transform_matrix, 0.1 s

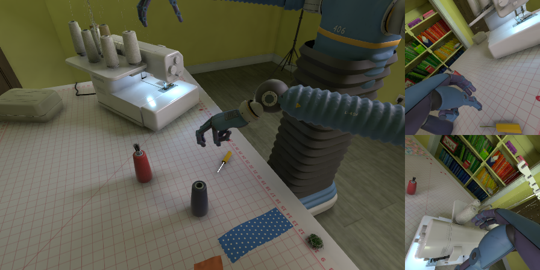R 810 -187 383, 0 0 -100, 100 0 0, 116, tips 15 -27 139, 23 111 142, 6 111 142, -11 112 137. L 762 233 100, 7 -17 -98, -93 35 -12, 34, tips 15 -44 144, 23 -92 142, 6 -92 142, -9 -28 61. Camera 1022 726 581, -29 -72 -63, -93 38 0
right matrix: 0.000 1.000 -0.003 0.810 1.000 0.000 -0.002 -0.187 -0.002 -0.003 -1.000 0.383; gripper: 0.116; thumb: 0.015 -0.027 0.139; index: 0.023 0.111 0.142; middle: 0.006 0.111 0.142; ring: -0.011 0.112 0.137
left matrix: -0.367 -0.928 0.065 0.762 -0.920 0.352 -0.171 0.233 0.135 -0.123 -0.983 0.100; gripper: 0.034; thumb: 0.015 -0.044 0.144; index: 0.023 -0.092 0.142; middle: 0.006 -0.092 0.142; ring: -0.009 -0.028 0.061

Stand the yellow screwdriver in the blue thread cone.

right matrix: 0.000 1.000 -0.001 0.810 1.000 0.000 -0.001 -0.187 -0.001 -0.001 -1.000 0.383
left matrix: -0.483 -0.875 0.030 0.745 -0.870 0.477 -0.123 0.235 0.093 -0.086 -0.992 0.094; gripper: 0.033; thumb: 0.015 -0.043 0.144
